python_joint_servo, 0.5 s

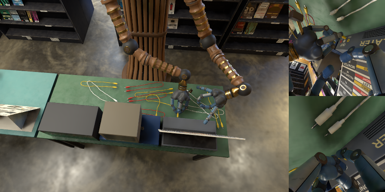R joints -29 36 -51 59 -13 -75 81, 655 301 842, 66 -3 -75, 75 -3 66, 0, tips 0 17 152, 10 1 178, 0 -24 111, -11 0 179. L joints 66 30 -43 75 77 -104 -108, 634 422 959, 19 -81 -55, 17 58 -80, 26, tips 0 23 163, 146 0 157, 0 -22 163, -146 0 158. Torso joints 499. Base. Camera 1098 122 2061, -41 -6 -91, -9 100 -3
right.servo_j([-0.511, 0.636, -0.882, 1.029, -0.235, -1.314, 1.414])
right.gripper.move(0.000)
right.move_thumb(0.000, 0.017, 0.152)
right.move_index(0.010, 0.001, 0.178)
right.move_middle(0.000, -0.024, 0.111)
right.move_ring(-0.011, 0.000, 0.179)
left.servo_j([1.152, 0.528, -0.742, 1.303, 1.344, -1.814, -1.878])
left.gripper.move(0.026)
left.move_thumb(0.000, 0.023, 0.163)
left.move_index(0.146, 0.000, 0.157)
left.move_middle(0.000, -0.022, 0.163)
left.move_ring(-0.146, 0.000, 0.158)
torso.move(0.499)
base.move(0.000, 0.000, 0.000)

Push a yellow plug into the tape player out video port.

right.servo_j([-0.505, 0.637, -0.879, 1.028, -0.229, -1.305, 1.404])
right.move_thumb(0.000, 0.020, 0.150)
right.move_index(-0.006, -0.001, 0.169)
right.move_middle(0.000, -0.026, 0.113)
right.move_ring(0.005, 0.002, 0.169)
left.servo_j([1.154, 0.526, -0.742, 1.304, 1.343, -1.813, -1.878])
left.move_thumb(0.000, 0.024, 0.163)
left.move_middle(0.000, -0.023, 0.163)
